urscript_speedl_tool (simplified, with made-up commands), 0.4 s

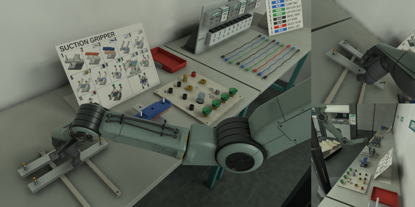R -232 633 499, 0 100 0, -71 0 70, 40, tips 20 26 149, 31 86 150, 8 86 150, -13 48 80. Base. Camera 669, 4 62 78, 100 -6 0

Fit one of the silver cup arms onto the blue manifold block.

speedl(in_tool([0.000, 0.001, 0.019, 0.00, 0.00, -0.02]), a=5)
rq_move(166)
set_thumb([0.000, 0.000, 0.000])
set_index([0.000, 0.000, 0.000])
set_middle([0.000, 0.000, 0.000])
set_ring([0.000, 0.000, 0.000])
set_base([0.000, 0.000, 0.000])
